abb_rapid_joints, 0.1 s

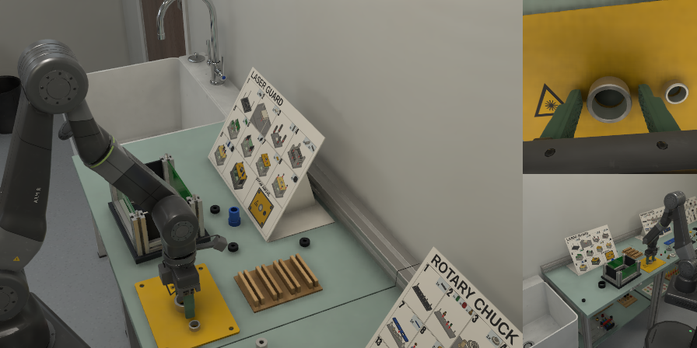R joints 20 32 113 0 35 3, 368 -185 900, 0 0 -100, -40 -92 0, 59. Torso joints 477. Base. Camera -224 -1004 1923, 59 58 -57, 69 -72 -1
MoveAbsJ [20.3,32.3,112.8,-0.4,35.0,3.3], vmax, fine, tool0;
g_MoveTo 59.5;
Set_torso [476.8];
Set_base [0.0,0.0,0.0];

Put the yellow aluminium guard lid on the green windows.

MoveAbsJ [20.4,32.4,112.6,-0.4,35.1,3.2], vmax, fine, tool0;
g_MoveTo 19.5;
